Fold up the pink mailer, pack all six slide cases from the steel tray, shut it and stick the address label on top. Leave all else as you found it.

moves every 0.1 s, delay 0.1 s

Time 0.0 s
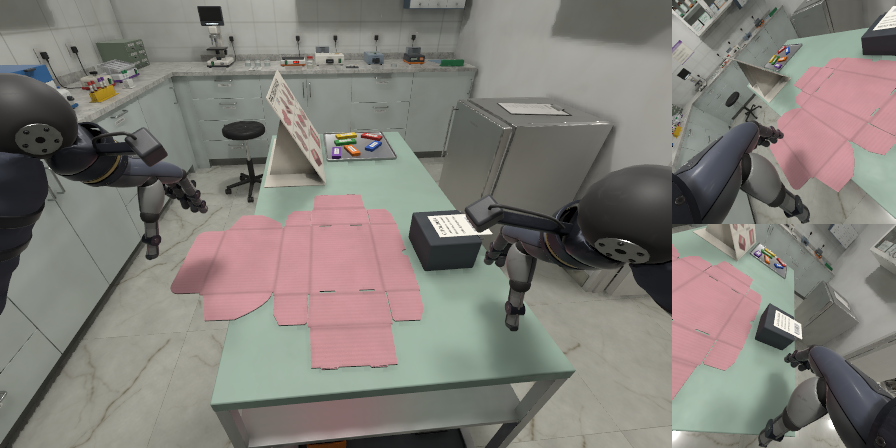C536 R559580323500600500520500598096t515488623i521606624m504606625r487607622l472604602e616577274 L439569343500600500480500402096t515512623i521394624m504394625r487393622l472396602e386581295 E512536

hold
E492509
E473529
E455548
E451552
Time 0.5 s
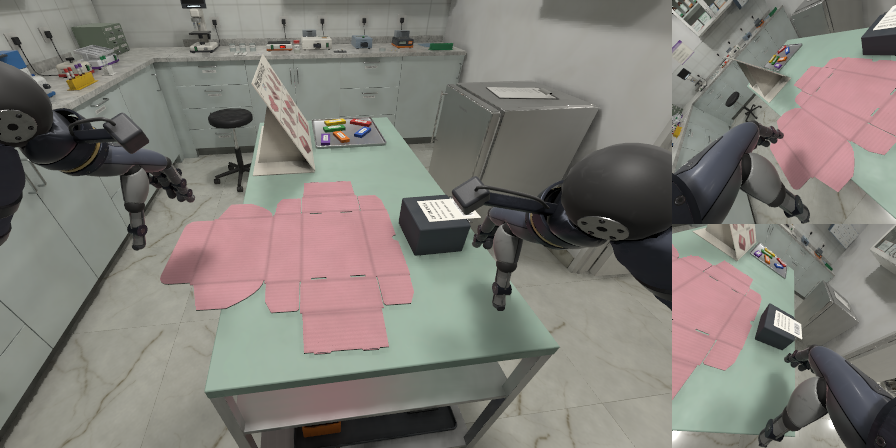C540 R553579327500600500515500599096t515488623i521606624m504606625r487607622l472604602e613576282 L432568340500600500486500401096t515512623i521394624m504394625r487393622l472396602e382579289 E509540

E466537
hold
hold
hold
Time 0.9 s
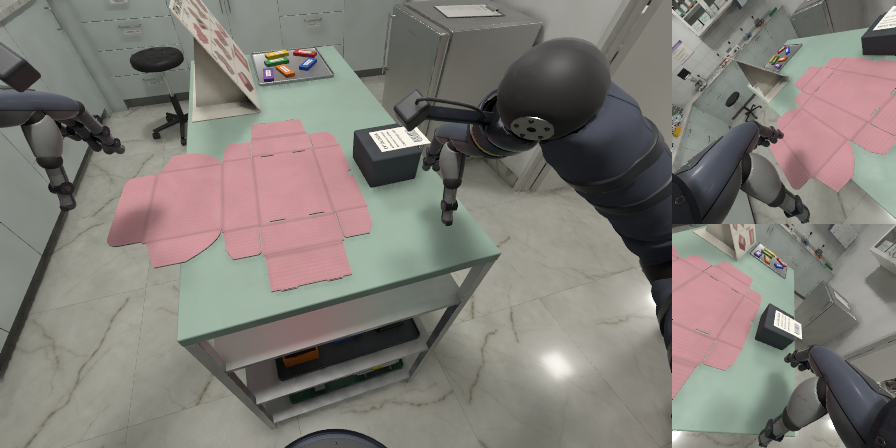C549 R538576335500600500500500600096t515488623i521606624m504606625r487607622l472604602e604572299 L417565330500600500500500400096t515512623i521394624m504394625r487393622l472396602e375576273 E500549

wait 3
R500499500 L500499500
R500494500e500494500 L500494500e500494500
R500486500e500486500 L500486500e500486500
R500479499e500480500 L500479499e500480501
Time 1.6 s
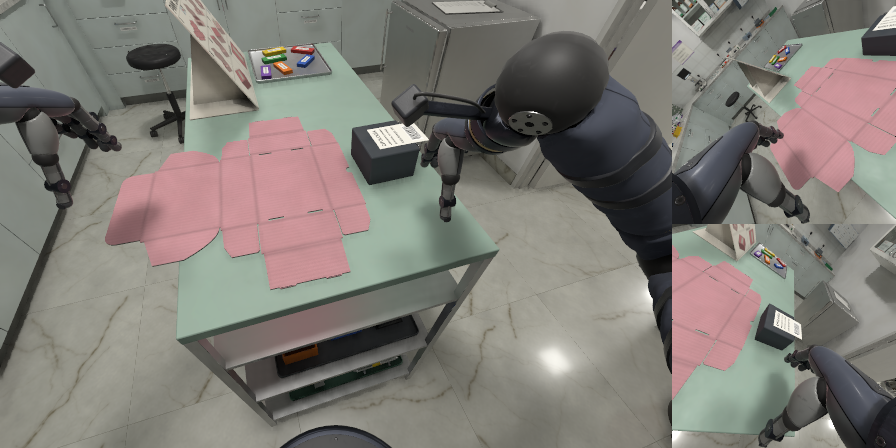C549 R538575335500600500500500600096t515488623i521606624m504606625r487607622l472604602e604571300 L416564330500600500500500400096t515512623i521394624m504394625r487393622l472396602e375575273 E500549

R500475499e499477502 L500475499e501477503
R500476500e499478502 L500476500e501478503
R500480500e499481500 L500480500e500480501
R500483500e500482499 L500483500e500482499
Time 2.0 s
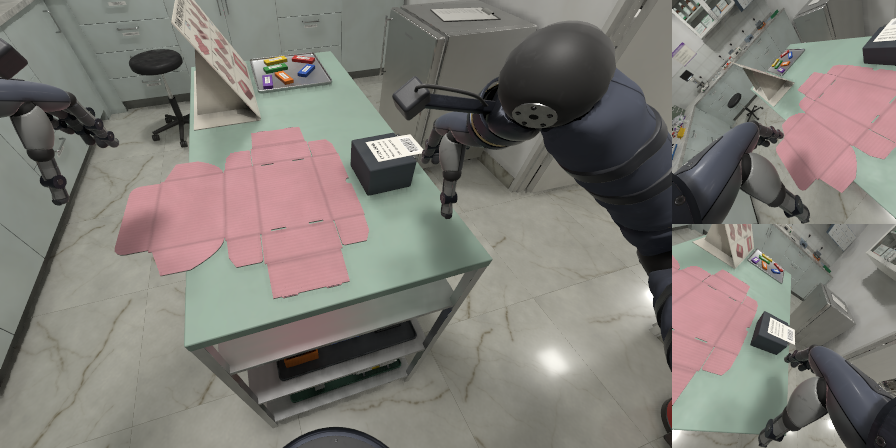C549 R538574335500600500500500600096t515488623i521606624m504606625r487607622l472604602e604571300 L416563330500600500500500400096t515512623i521394624m504394625r487393622l472396602e375575274 E500549

R500487500e502484497 L500487500e499484495
hold
hold
hold
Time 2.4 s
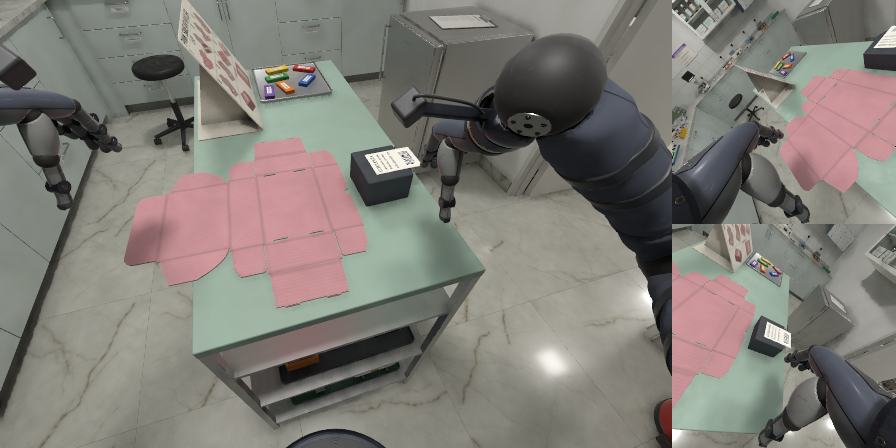C549 R538576335500600500500500600096t515488623i521606624m504606625r487607622l472604602e604573300 L416565330500600500500500400096t515512623i521394624m504394625r487393622l472396602e375576272 E500549

hold
hold
B500500499
B500500494
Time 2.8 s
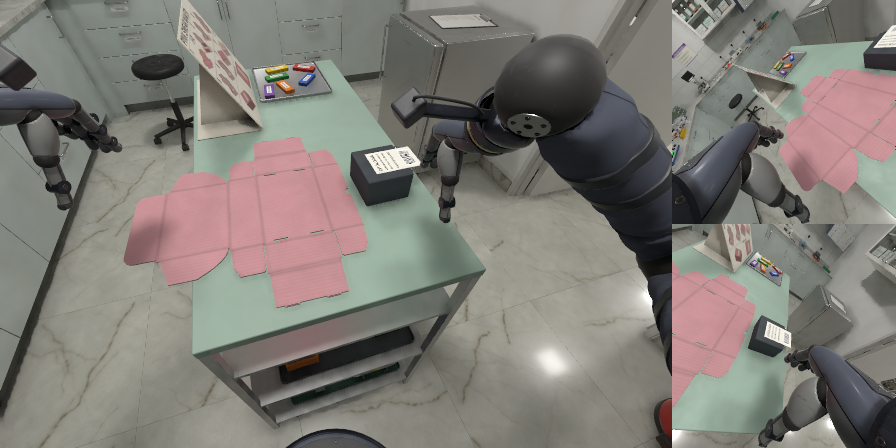C549 R538576335500600500500500600096t515488623i521606624m504606625r487607622l472604602e604572299 L416565330500600500500500400096t515512623i521394624m504394625r487393622l472396602e375576272 E500549

B501500485
R501500500 B501500475
L502500501 B501500466
R502500500 B501500457
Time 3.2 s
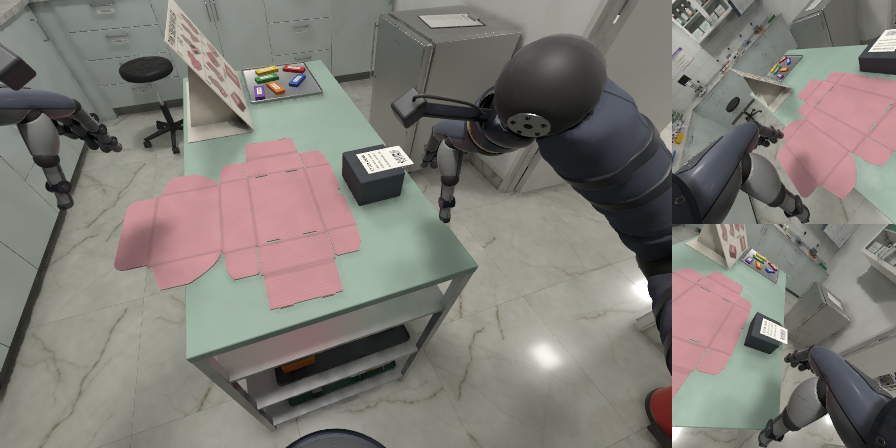C549 R538576335500600500500500600096t515488623i521606624m504606625r487607622l472604602e604572300 L416565330500600500500500400096t515512623i521394624m504394625r487393622l472396602e375576272 E500549

B502500450
R501500499 L501499500 B502500443
B502500436
R501500500 B502500430
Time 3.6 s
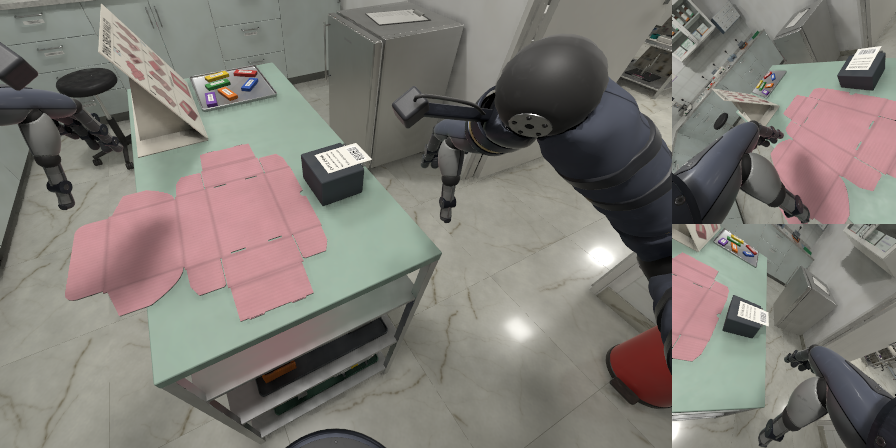C549 R538576335500600500500500600096t515488623i521606624m504606625r487607622l472604602e604572299 L417565330500600500500500400096t515512623i521394624m504394625r487393622l472396602e375576273 E500549

B503500427
B503500423
L501500500 B503500421
B502500419
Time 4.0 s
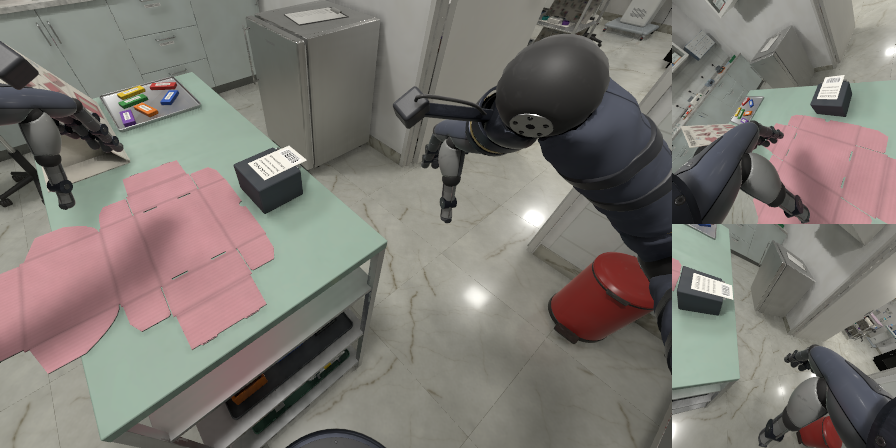C549 R538576335500600500500500600096t515488623i521606624m504606625r487607622l472604602e607573296 L417565330500600500500500400096t515512623i521394624m504394625r487393622l472396602e377576277 E500549

R501500499 B502500419
B503500420
B503500422
B503500425
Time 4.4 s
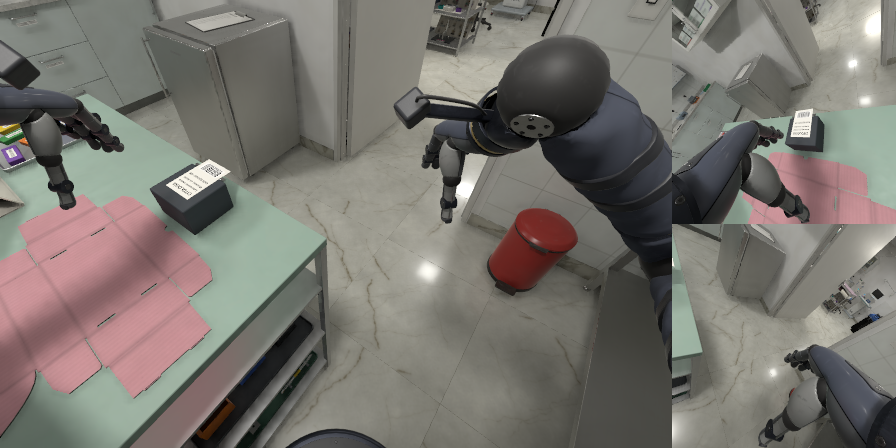C549 R538576335500600500500500600096t515488623i521606624m504606625r487607622l472604602e607573296 L417565330500600500500500400096t515512623i521394624m504394625r487393622l472396602e377576277 E500549

B503500429
B502500434
B502500441
R499499499 B502500448
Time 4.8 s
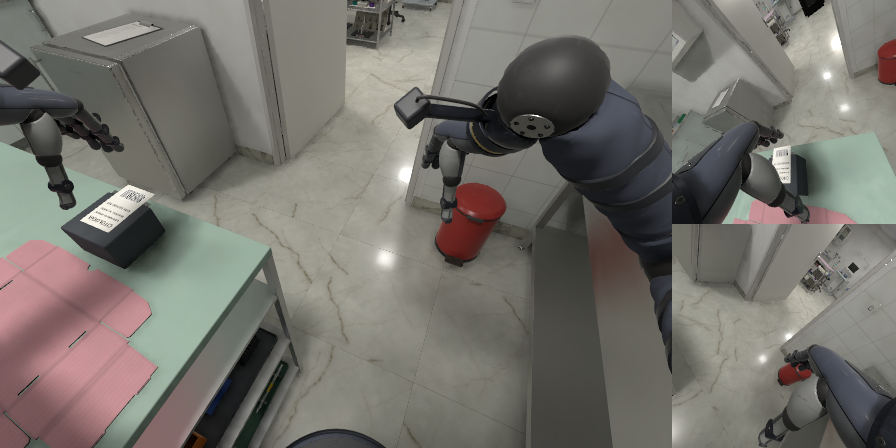C549 R538576335500600500500500600096t515488623i521606624m504606625r487607622l472604602e605573299 L417565330500600500500500400096t515512623i521394624m504394625r487393622l472396602e375576273 E500549

B502500456
L498500500 B501500464
B501500473
R499499500 B501500482
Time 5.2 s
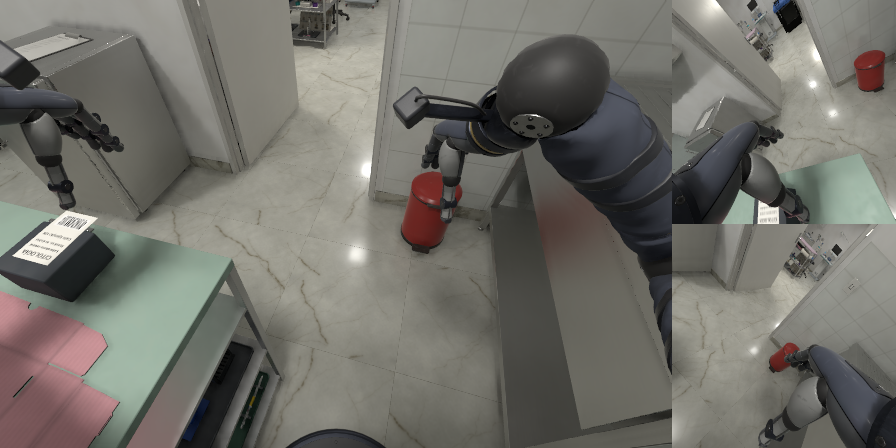C549 R538576335500600500500500600096t515488623i521606624m504606625r487607622l472604602e604573299 L417565330500600500500500400096t515512623i521394624m504394625r487393622l472396602e375576273 E500549

L499500499 B500500491
L499500499
hold
R499500499
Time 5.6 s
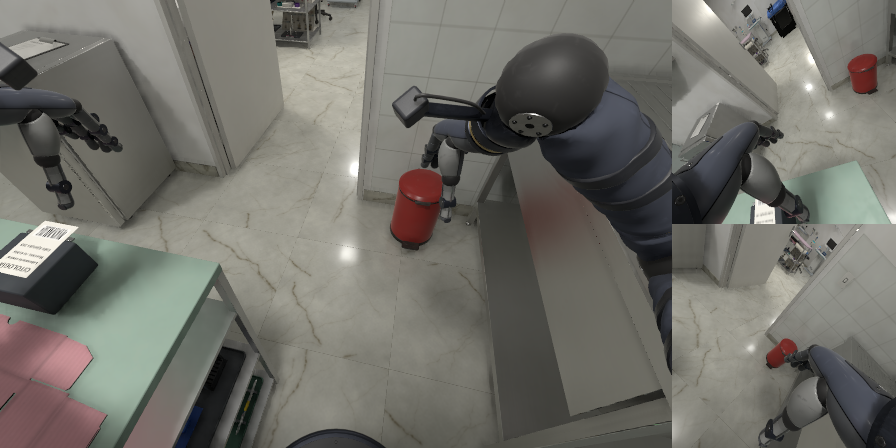C549 R538576335500600500500500600096t515488623i521606624m504606625r487607622l472604602e604572299 L417565330500600500500500400096t515512623i521394624m504394625r487393622l472396602e375576272 E500549

L500500500
hold
hold
hold
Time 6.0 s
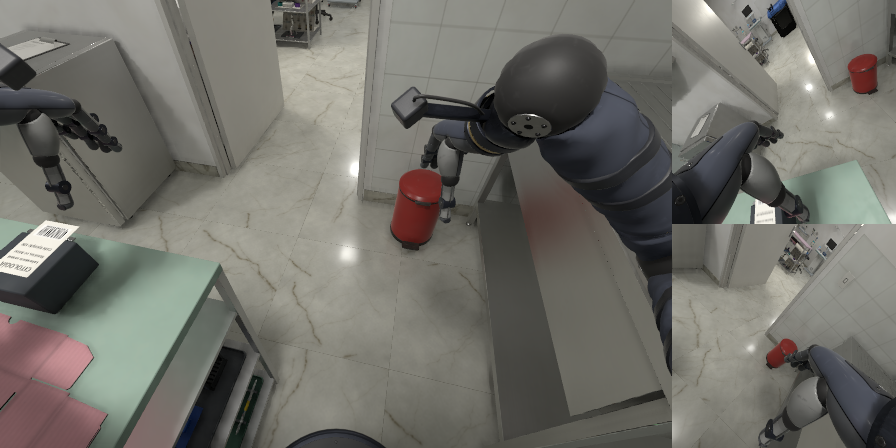C549 R538576335500600500500500600096t515488623i521606624m504606625r487607622l472604602e604572299 L416565330500600500500500400096t515512623i521394624m504394625r487393622l472396602e375576272 E500549

B504500493
B512500477
B521499458
R503502504 L503501505 B527499446
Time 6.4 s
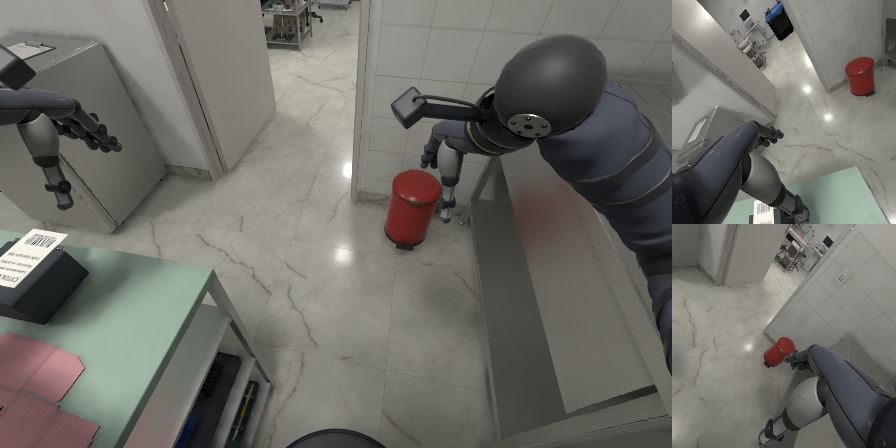C549 R538575335500600500500500600096t515488623i521606624m504606625r487607622l472604602e603573301 L417565330500600501500501400096t515512623i521394624m504394625r487393622l472396602e375576270 E500549

B529499446
B525499453
B516499468
B507500488
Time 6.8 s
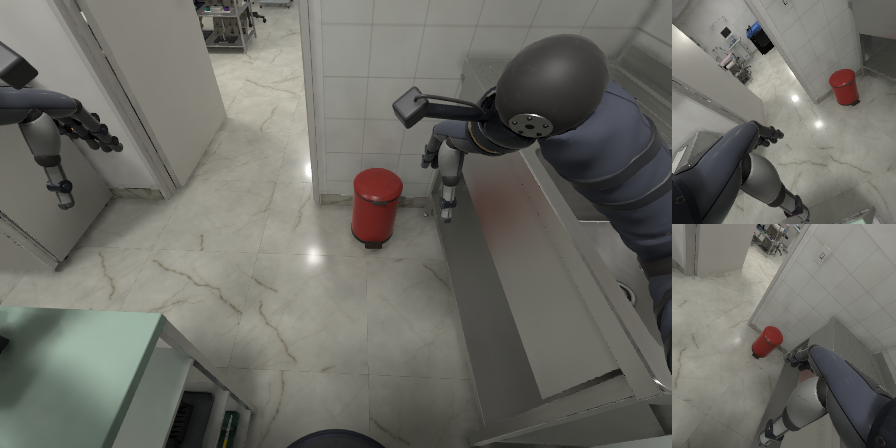C549 R538576335500600500500500600096t515488623i521606624m504606625r487607622l472604602e604572298 L417565330500600499500499400096t515512623i521394624m504394625r487393622l472396602e375576272 E500549

R498498496 L498498495 B508500500
B516500503
B528500502
L501503506 B538500501
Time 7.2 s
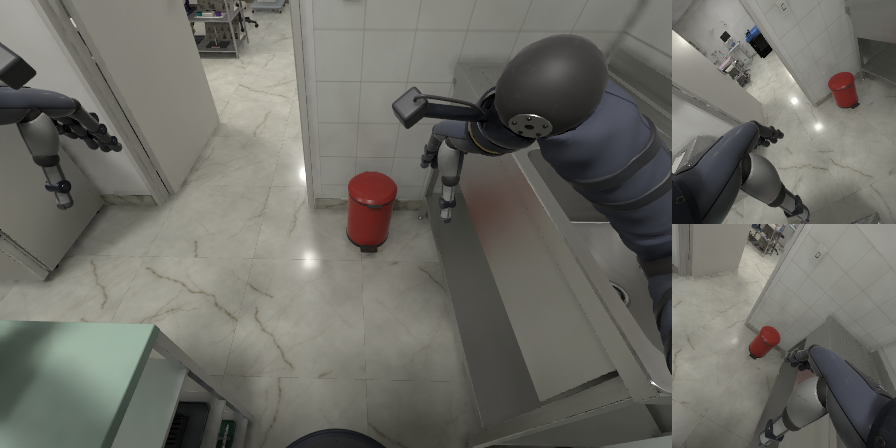C549 R538575336500600501500499600096t515488623i521606624m504606625r487607622l472604602e605573300 L417564331500600501500501400096t515512623i521394624m504394625r487393622l472396602e375576273 E500549

B547500500
B554500500
B559500500
B563500500
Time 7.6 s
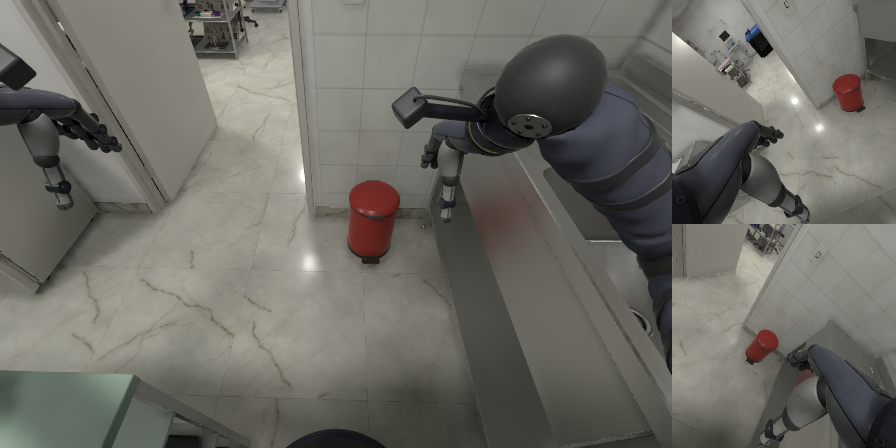C549 R538576335500600500500500600096t515488623i521606624m504606625r487607622l472604602e604573297 L416565330500600500500500400096t515512623i521394624m504394625r487393622l472396602e375576270 E500549

B566500500
B567500501
R500500500 B566500501
B562500501
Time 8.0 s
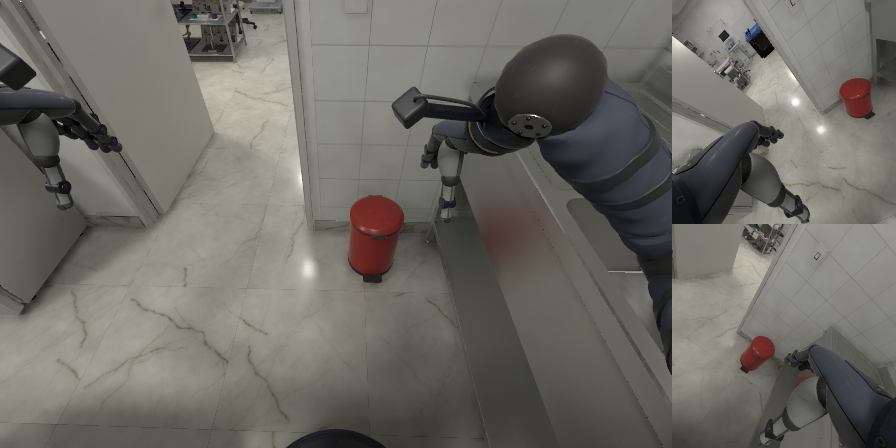C549 R538576335500600500500500600096t515488623i521606624m504606625r487607622l472604602e604572295 L416565330500600500500500400096t515512623i521394624m504394625r487393622l472396602e375576269 E500549

B557500500
B550500500
B543500500
R500499498 L500499498 B533500501
